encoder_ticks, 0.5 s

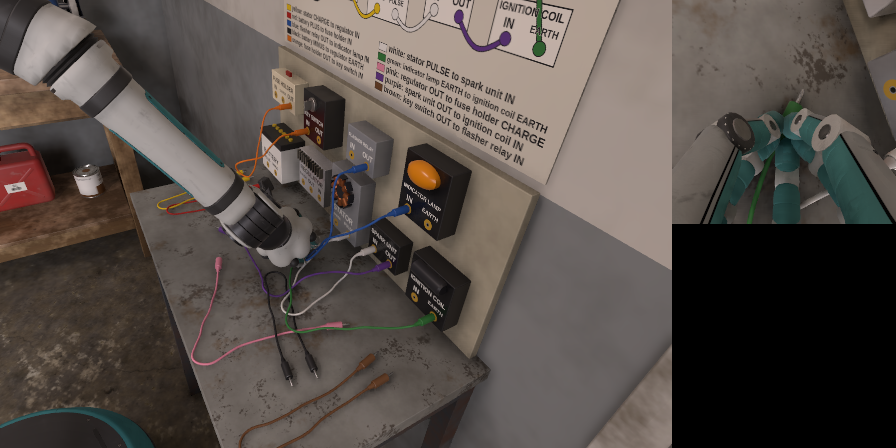R joints 35 35 106 72 39 -11, 640 -220 20, 61 30 -73, 20 -95 -23, 8, tips 0 -12 149, 10 -3 148, 9 10 149, -4 10 149, -9 -5 149. Torso joints 563. Base. Camera 216 -711 553, 59 55 -59, 71 -70 5
2444,2450,3255,2864,2493,1928,8,0,-12,149,10,-3,148,9,10,149,-4,10,149,-9,-5,149,563,0,0,2048

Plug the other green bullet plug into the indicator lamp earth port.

2441,2442,3256,2857,2494,1940,0,0,2,144,-5,1,145,-2,-4,145,3,-4,145,4,2,145,562,0,0,2048
